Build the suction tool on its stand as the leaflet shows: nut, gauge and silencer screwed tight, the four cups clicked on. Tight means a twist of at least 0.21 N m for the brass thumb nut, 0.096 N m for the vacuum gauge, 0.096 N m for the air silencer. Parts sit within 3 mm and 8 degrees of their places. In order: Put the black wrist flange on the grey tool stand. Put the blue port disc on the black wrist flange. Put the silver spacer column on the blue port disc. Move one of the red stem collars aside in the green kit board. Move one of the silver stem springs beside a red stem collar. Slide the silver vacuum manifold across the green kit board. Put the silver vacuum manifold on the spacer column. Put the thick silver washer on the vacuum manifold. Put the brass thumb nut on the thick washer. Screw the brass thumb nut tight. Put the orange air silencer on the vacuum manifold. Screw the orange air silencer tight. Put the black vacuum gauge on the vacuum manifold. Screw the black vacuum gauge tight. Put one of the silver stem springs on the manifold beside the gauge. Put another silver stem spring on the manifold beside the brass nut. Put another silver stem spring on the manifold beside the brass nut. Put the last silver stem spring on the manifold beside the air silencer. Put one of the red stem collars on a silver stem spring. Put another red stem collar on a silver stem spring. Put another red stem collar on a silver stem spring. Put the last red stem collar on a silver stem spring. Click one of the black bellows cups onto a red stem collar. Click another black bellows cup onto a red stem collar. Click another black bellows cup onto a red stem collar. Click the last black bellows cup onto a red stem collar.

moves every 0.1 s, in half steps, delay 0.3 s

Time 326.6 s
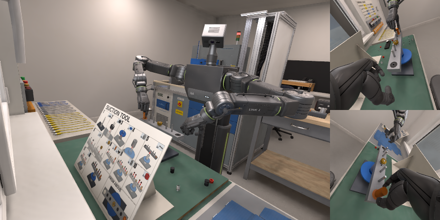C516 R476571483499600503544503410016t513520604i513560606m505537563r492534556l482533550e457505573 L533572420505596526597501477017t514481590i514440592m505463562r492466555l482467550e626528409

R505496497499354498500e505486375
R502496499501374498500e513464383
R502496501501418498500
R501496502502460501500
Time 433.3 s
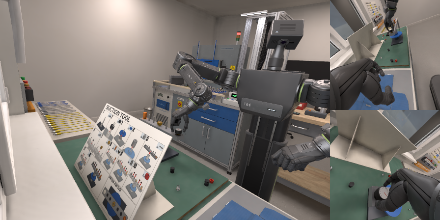C516 R520573434501600500402501479025t512513604i513566606m505537562r492533555l482533550e524497504 L600572368505596526597501478017t514481590i514440592m505463562r492466555l482467550e693528358

R499500504498370501500e507540587
R499498502496374499500
R498496499496380499500
R496494499494382498500e497534510
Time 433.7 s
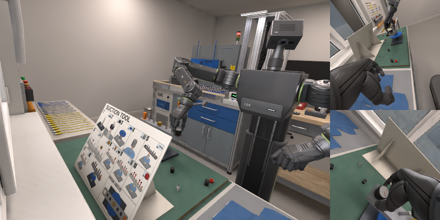C516 R520573434501600502438502421026t512513604i513566606m505537562r492533555l482533550e523503521 L600572369505596526598501478017t514481590i514440592m505463562r492466555l482467550e693528358

R498494499494386500500
R500494500494412498500
R502494501494446498500
hold
